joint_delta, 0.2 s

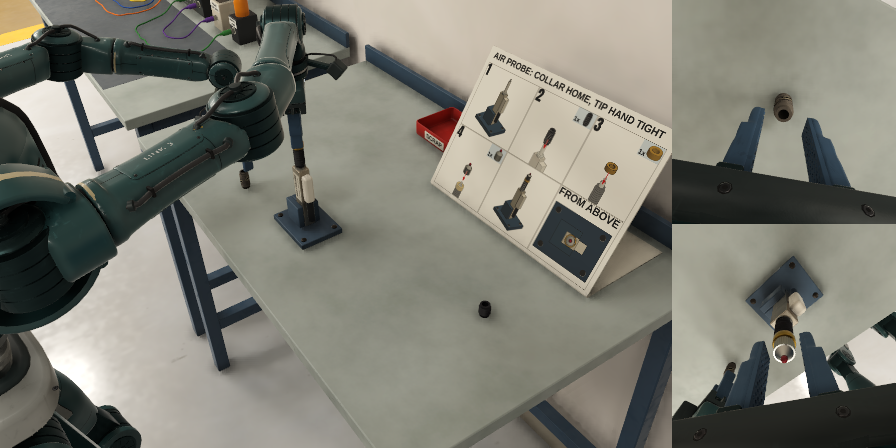R joints 94 0 -94 47 -84 90 84, 578 -1 208, 0 0 -100, -61 -79 0, 30. L joints 81 29 -97 65 87 -77 37, 571 201 67, 0 0 -100, 0 100 0, 37. Torso joints 467. Base. Camera -33 -880 850, 48 62 -62, 75 -66 -7

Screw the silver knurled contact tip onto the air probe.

R497499506498494504230500
